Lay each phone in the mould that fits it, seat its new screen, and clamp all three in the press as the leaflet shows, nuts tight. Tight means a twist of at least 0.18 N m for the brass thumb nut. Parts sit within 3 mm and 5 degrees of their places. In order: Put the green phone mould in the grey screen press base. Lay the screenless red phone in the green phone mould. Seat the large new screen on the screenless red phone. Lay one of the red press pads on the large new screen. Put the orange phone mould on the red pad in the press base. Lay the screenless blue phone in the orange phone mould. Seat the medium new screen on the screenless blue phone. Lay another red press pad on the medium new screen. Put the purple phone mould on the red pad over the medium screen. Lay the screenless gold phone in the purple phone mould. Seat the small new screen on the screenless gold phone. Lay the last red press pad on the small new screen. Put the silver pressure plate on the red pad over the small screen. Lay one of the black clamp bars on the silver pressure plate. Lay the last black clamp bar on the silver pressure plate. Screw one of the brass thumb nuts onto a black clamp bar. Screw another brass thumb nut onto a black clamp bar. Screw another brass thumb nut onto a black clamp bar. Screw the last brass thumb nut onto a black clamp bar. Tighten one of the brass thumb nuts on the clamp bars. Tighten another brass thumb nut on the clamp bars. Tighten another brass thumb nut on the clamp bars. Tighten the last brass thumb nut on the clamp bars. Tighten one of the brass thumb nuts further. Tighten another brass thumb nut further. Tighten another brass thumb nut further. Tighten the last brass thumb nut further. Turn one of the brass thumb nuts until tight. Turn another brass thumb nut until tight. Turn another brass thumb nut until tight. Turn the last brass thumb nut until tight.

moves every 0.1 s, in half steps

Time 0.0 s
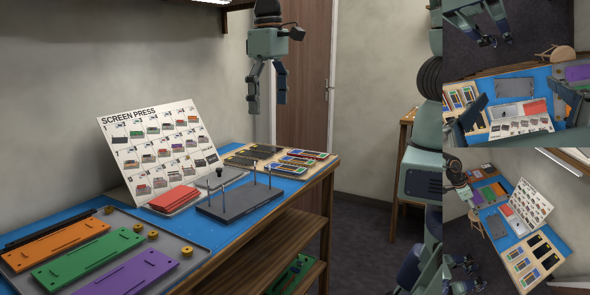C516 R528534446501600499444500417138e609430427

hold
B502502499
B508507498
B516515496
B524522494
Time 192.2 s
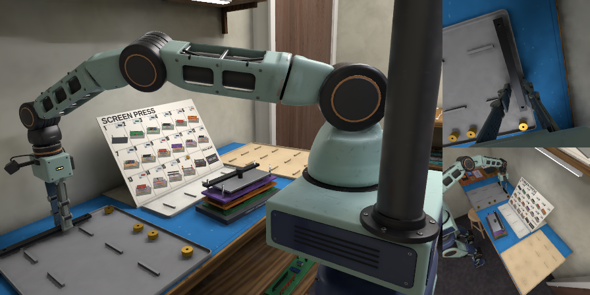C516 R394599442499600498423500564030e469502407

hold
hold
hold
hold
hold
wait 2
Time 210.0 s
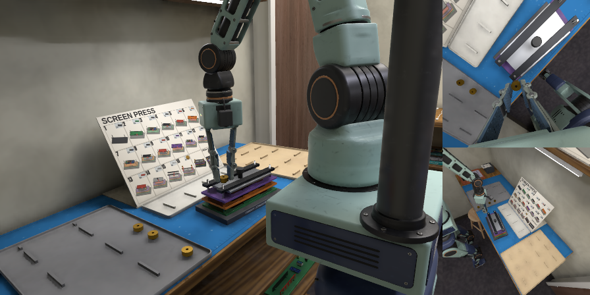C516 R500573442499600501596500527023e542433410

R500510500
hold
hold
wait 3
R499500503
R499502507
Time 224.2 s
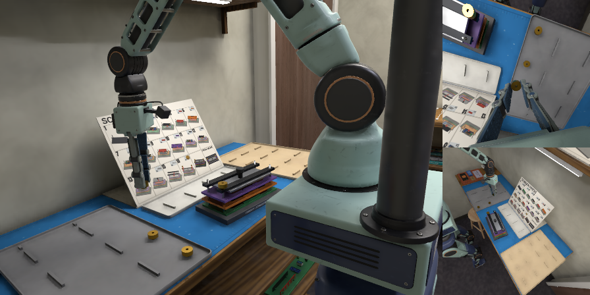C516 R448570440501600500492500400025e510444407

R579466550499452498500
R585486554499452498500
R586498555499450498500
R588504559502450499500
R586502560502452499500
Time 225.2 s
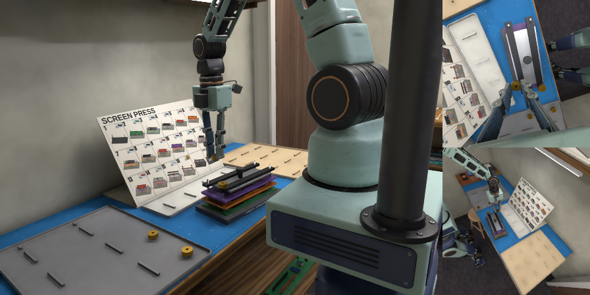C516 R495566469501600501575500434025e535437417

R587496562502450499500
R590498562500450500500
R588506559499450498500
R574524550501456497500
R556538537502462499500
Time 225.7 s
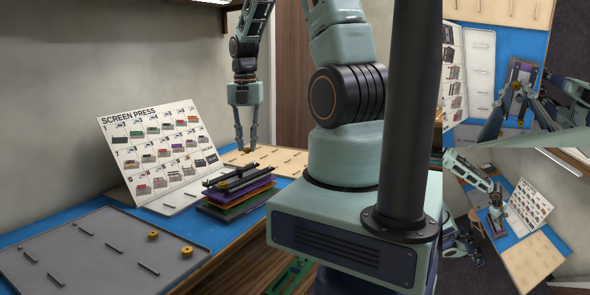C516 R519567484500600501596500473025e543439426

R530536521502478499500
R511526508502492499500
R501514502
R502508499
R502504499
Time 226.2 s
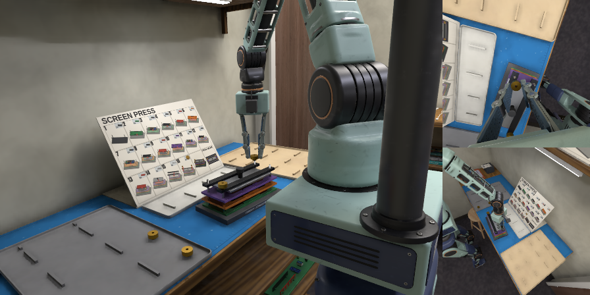C516 R523574487501600502599500483025e544441430

hold
hold
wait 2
R499500503
R499502507
R501502511
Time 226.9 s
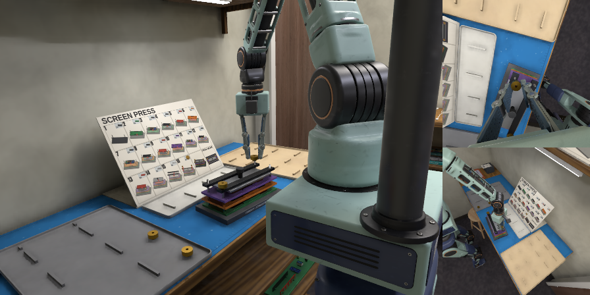C516 R523574488501600502599500483025e544442431

R502502513
R501502511
R501502511
R500502509
R500506504
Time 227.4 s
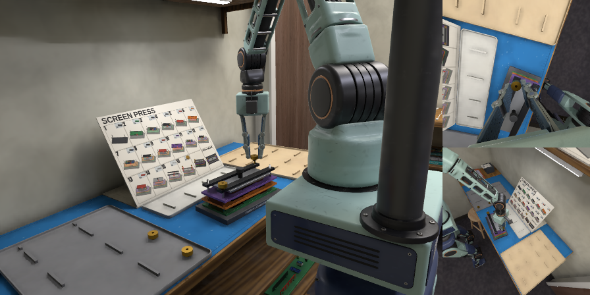C516 R523575491501600501599500483025e544443433

R500508500
R500510500
R500510500e491504504
R500510500
R499510498
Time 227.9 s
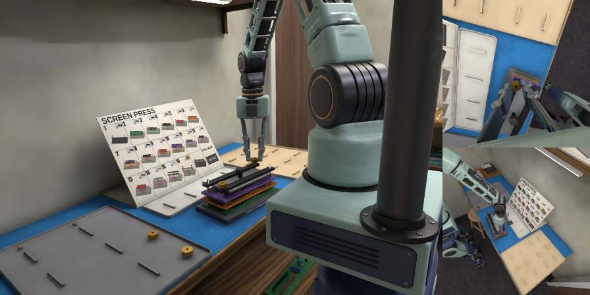C516 R523578491501600502599500483025e543444435

R499510498
R500500500
hold
hold
hold
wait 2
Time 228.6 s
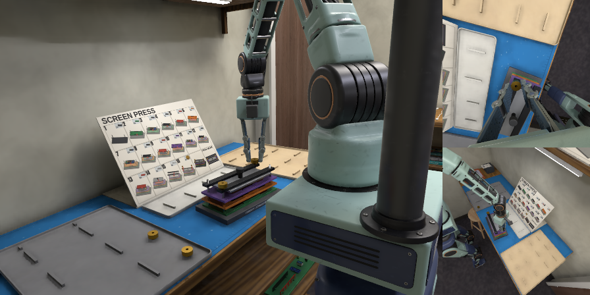C516 R523578491501600502599500483025e543444435

R499500498500550500500
R499500498500600500500
R499502498500618500500
R499502498500618500500
R499500498500618500500
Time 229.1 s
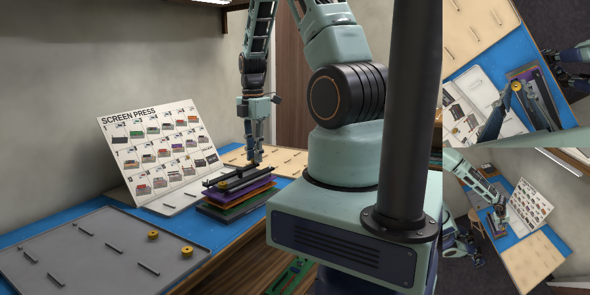C516 R522578492502600501546500411025e537444433

R497500499500620500500
R497500499500622500500e461506488
R497500499500620500500
R497500499500620500500
R497502499500618500500
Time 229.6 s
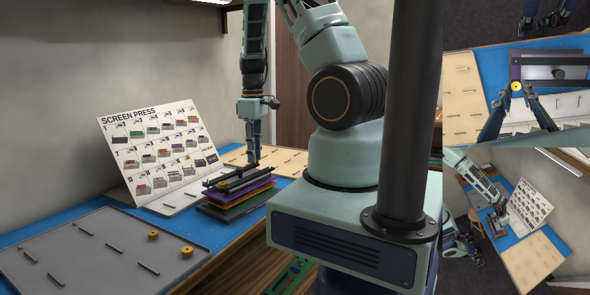C516 R522578494501600499439500421025e528446431

R499502498500618500500
R499502498500618500500
R499502498500620500500e455514491
R499502498498620501500
R499502498498620501500
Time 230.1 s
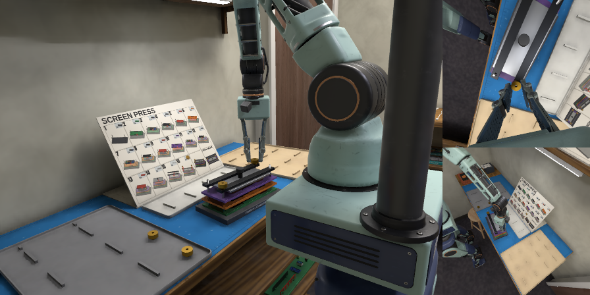C516 R525578495499600498402500520025e517448428

R499502498500618500500
R499502498499620498500
R499502498500620500500e452526488
R499502498500620500500
R499502498500618500500
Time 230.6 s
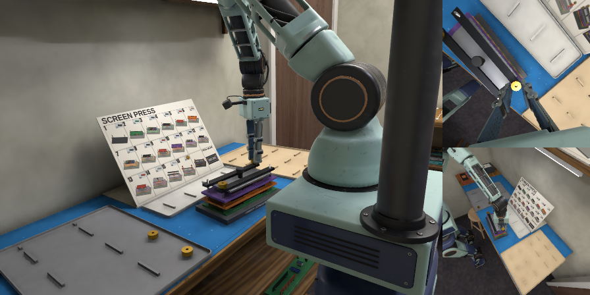C516 R526578493498600500475500597025e506454426

R499502498500620500500
R498502496500620500500
R498502496499618498500e453538490
R498502496497618499500
R498502496498620501500
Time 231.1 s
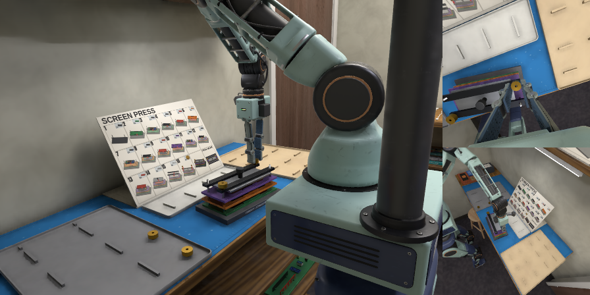C516 R525578491499600501577500564025e495463423

R496502497500620500500e460542491
R496502497500618500500
R497502499498610501500
R497502499498570501500
hold
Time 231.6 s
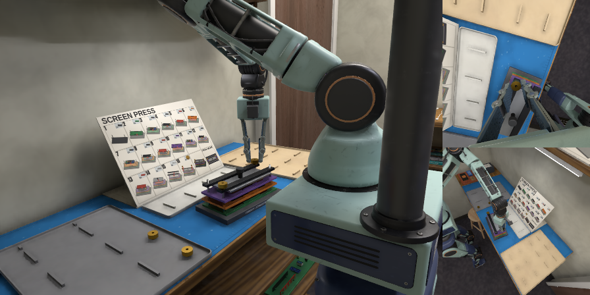C516 R523578491500600502599500483025e487472422

R497502499500504500500
hold
hold
R499502498500498500515
R499502498500498500511
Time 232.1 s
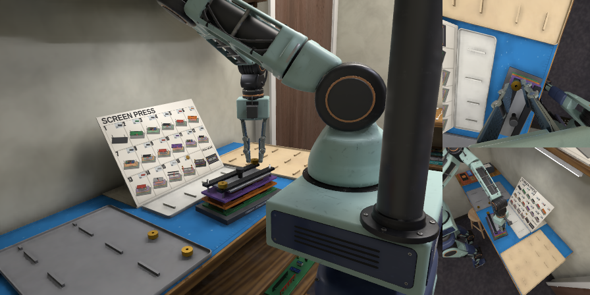C516 R523578491500600502598500482026e486472421

hold
R500500500
hold
hold
R500488500
R499472498500494500500
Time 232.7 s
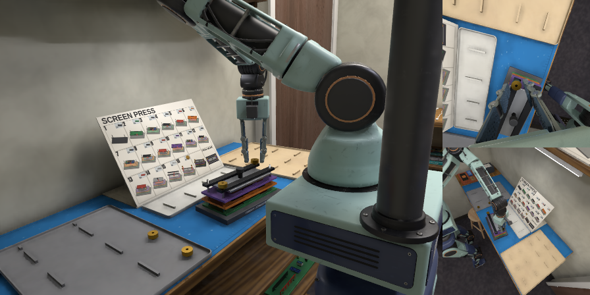C516 R523578491500600502599500483036e487471421

R489456487500466500505e507474474
R476450474499434498500
R453460456499408498500
R437476442500396500497
R431492434498392501500
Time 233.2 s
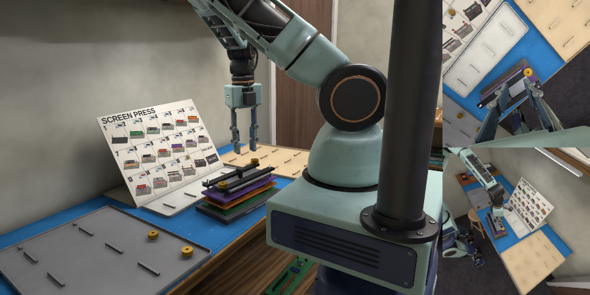C516 R515567482499600502589500546041e491459407

R427500431497390499500
R425502430499390498500
R426500428500390500500e535462444
R425500426498390501500
R427500429498392501500
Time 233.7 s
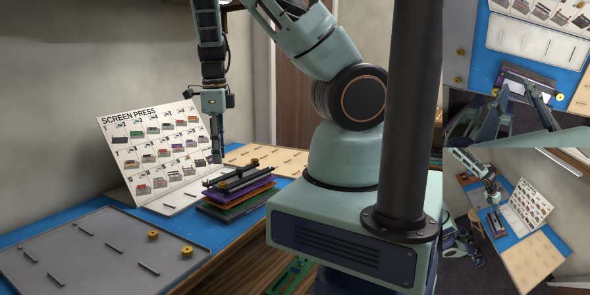C516 R496567464499600501506499600038e500448391

R424500429498390501500
R425500426498390501500
R427500425498392501500
R426500423498390501500
R426504428500390500500e511494486
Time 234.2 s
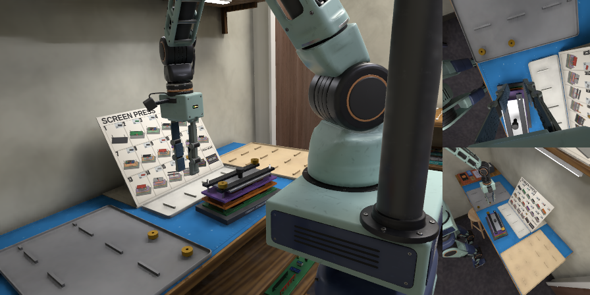C516 R475567446500600499417500555038e509442386

R427510431500390500500e497502490
R431526434498390501500e488508499
R440542438498390501500e479514506
R453562452498392501500e466522517
R465578466498394501500e456530529
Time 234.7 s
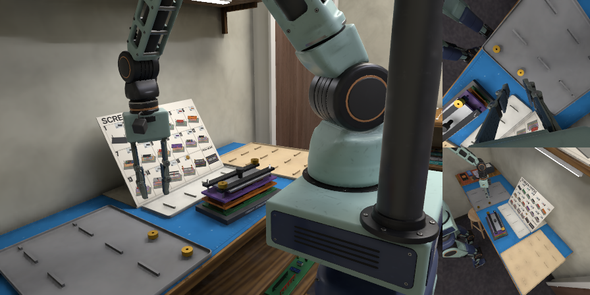C516 R458574430501600499406501466038e504445385

R481584485498402501500e457532539
R496576497499418503500e466528544
R503554501499450503500
R503530501
R500516500
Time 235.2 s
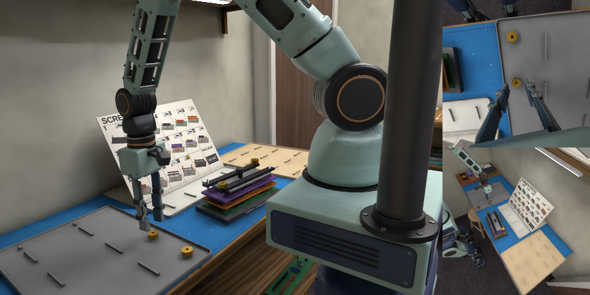C516 R453593426502600499450500413038e495452393

R500510500
hold
hold
hold
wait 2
R500508500
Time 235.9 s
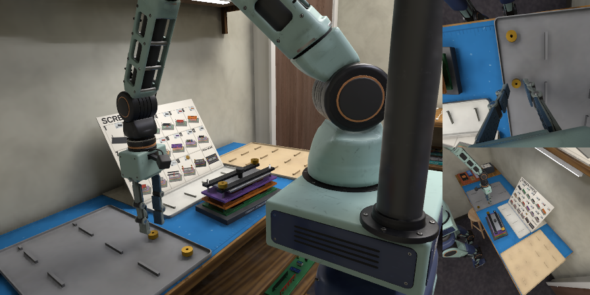C516 R453594426501600499450500414038e495452394

R498516501
R498518501
R498516501
R500514500
R500514500
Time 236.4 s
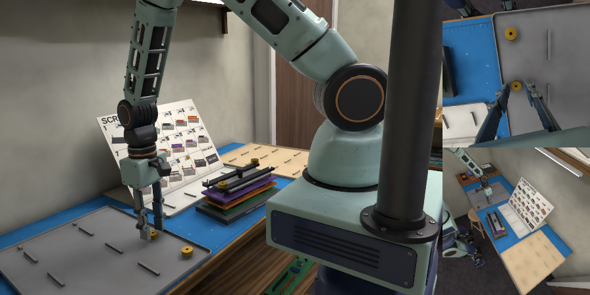C516 R453599426501600499450500414038e492455395

hold
hold
hold
R500500500500500500462
hold
hold
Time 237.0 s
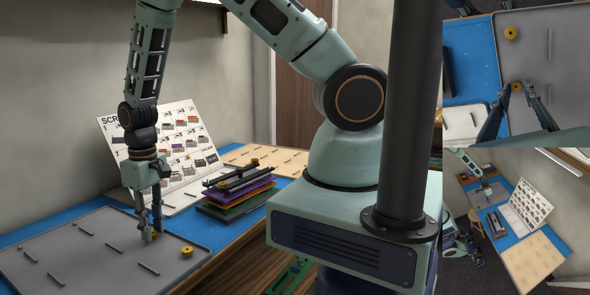C516 R453600426501600499450500414025e492456395

hold
hold
hold
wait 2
R500486500
R500468500500494500500
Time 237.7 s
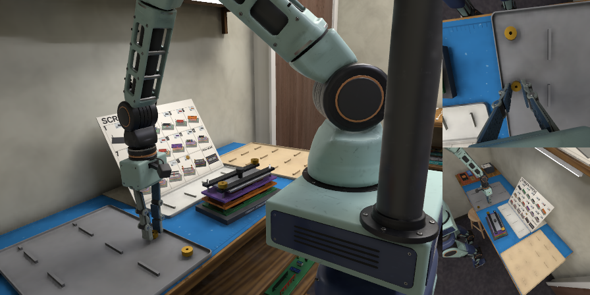C516 R453600426502600499450500414025e492455395

R499440498500464500500
R502418499499430498500
R509402504499406498500
R519396515500392500500
R537406533500386500500e583454519
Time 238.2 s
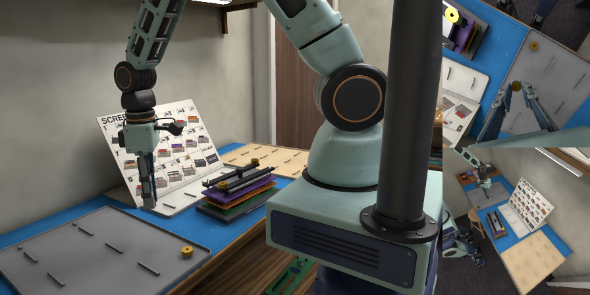C516 R454576426501600501514500401025e509442397

R556426550499386498500
R572456563499386498500
R583478572501386497500
R585492571501388497500
R584500570500388500500
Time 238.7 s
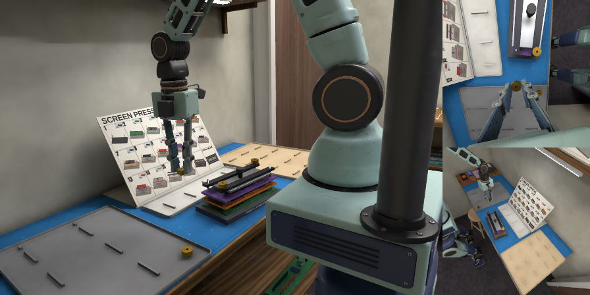C516 R475565442501600502594500465025e527435404

R572518563500398500500
R561536550502412499500
R537538529502444499500
R516528510
R503518501
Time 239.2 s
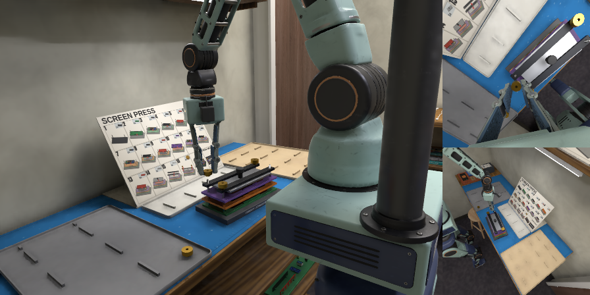C516 R489572452499600501596500527025e530436412

R500512500
hold
hold
R500500500
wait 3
R499500503
